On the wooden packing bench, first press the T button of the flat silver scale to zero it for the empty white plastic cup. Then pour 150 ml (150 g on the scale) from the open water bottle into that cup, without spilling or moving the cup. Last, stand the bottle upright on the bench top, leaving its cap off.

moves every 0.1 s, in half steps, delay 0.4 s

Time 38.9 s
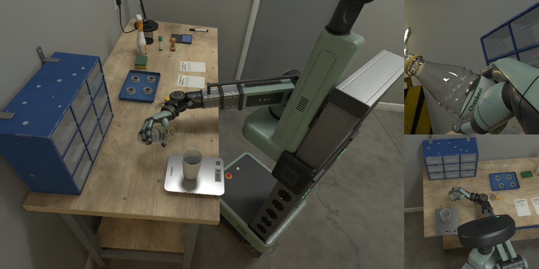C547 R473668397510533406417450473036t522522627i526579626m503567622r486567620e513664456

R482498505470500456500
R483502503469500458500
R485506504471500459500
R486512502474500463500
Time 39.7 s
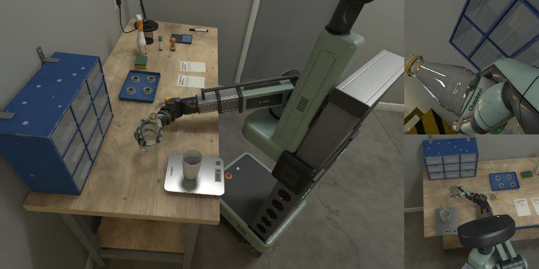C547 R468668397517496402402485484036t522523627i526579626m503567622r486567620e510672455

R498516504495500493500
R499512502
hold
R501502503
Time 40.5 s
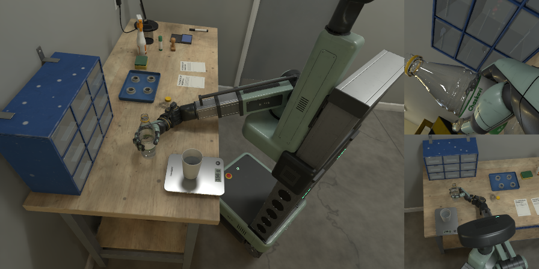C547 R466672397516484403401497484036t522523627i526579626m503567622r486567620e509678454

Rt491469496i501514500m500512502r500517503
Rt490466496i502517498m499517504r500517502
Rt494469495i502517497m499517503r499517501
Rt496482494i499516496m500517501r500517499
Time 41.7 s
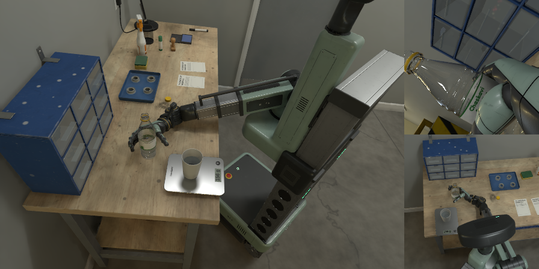C547 R466672397516484403401497484096t509483620i523612621m504609624r486607620e509678454

Ri500502499
R500498504t506505503i498487506m500489502r501491502
R498494519t506503502i498489506m500492502r501493502
R494490539i499491504m500494501
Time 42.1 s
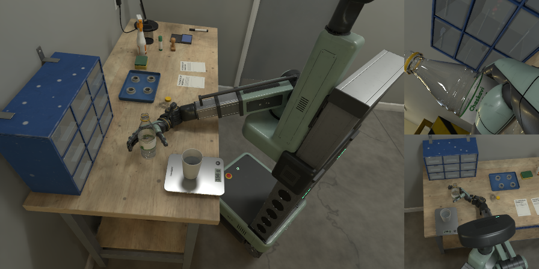C547 R466672397516484403401497484096t509485621i523616619m504615624r487614619e509678454

R491484565
R487478585
R486474598
R486468602
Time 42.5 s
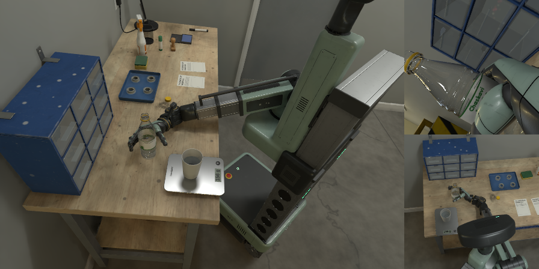C547 R466672398516484403401497484096t515488623i521606624m504607626r488607621e509678455

R487462596
R487456587
R489452573
R493454561
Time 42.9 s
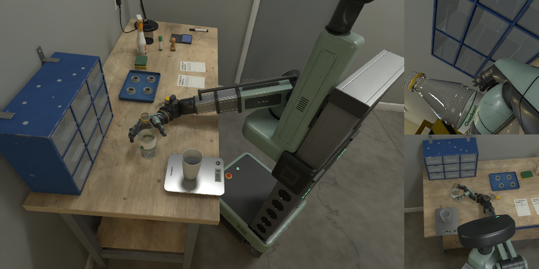C547 R464669410516484403401497485096t515488623i521606624m504606625r488607621e507675466

R495464542
hold
hold
hold
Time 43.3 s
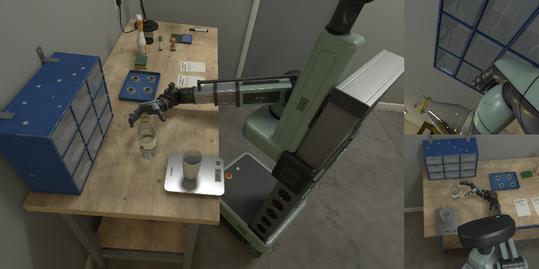C547 R462662424516484403401497485096t515488623i521606624m504606625r488607621e505670476

hold
hold
hold
hold
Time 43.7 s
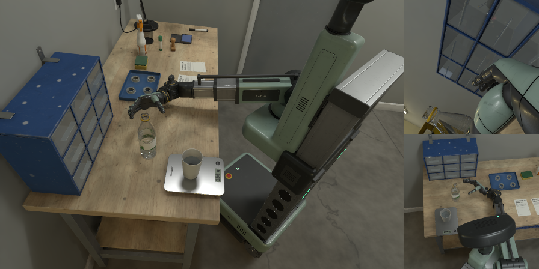C547 R461660427516484403401497484096t515488623i521606624m504606625r488607621e505668478

hold
hold
hold
hold
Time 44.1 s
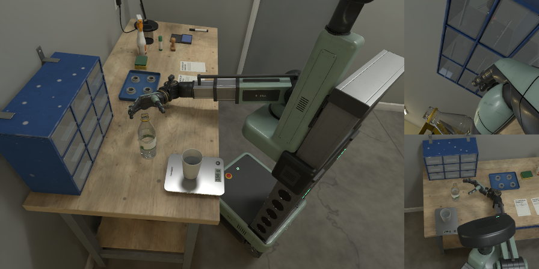C547 R461660427516484403401497484096t515488623i521606624m504606625r488607621e505668478

hold
hold
hold
hold
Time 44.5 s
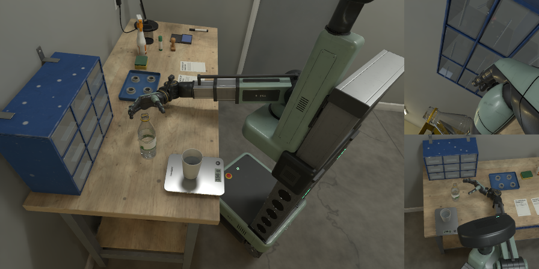C547 R461660427516484403401497484096t515488623i521606624m504606625r488607621e505668478

hold
hold
hold
hold
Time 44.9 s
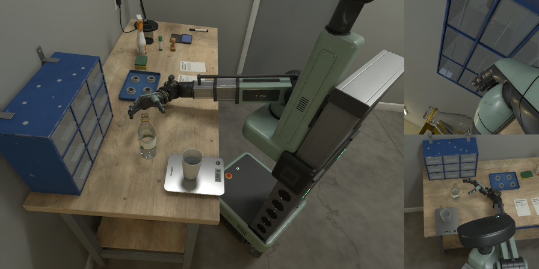C547 R461660427516484403401497484096t515488623i521606624m504606625r488607621e505668478

hold
hold
hold
hold
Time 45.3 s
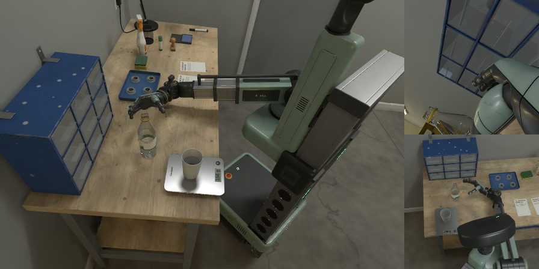C547 R461660427516484403401497484096t515488623i521606624m504606625r488607621e505668478

done
